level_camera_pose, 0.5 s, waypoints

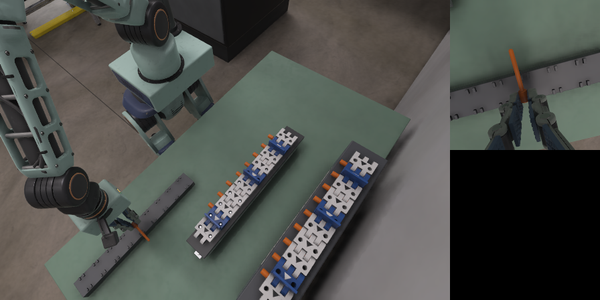R -303 629 124, -1 100 -1, -66 -1 -75, 10. Base. Camera 708, -7 88 47, 100 8 0
R424657281499600499434499425010 B500500500

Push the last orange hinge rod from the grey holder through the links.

R454656299500600500434500425000
